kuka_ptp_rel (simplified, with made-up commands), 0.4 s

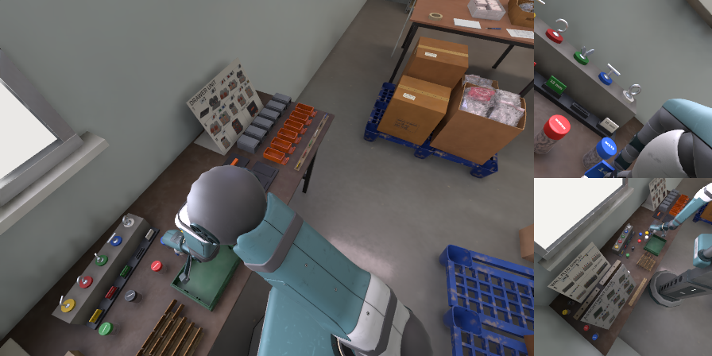R joints -73 49 116 -33 0, 210 533 126, 6 17 -98, 29 94 18, 0, tips 15 38 125, 17 51 126, 7 44 67. Torso joints 768. Base. Camera 10 189 910, 56 12 -82, 21 -98 0

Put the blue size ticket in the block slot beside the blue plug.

PTP_REL {A1 -3.27, A2 9.09, A3 -16.03, A4 1.01, A5 -0.25}
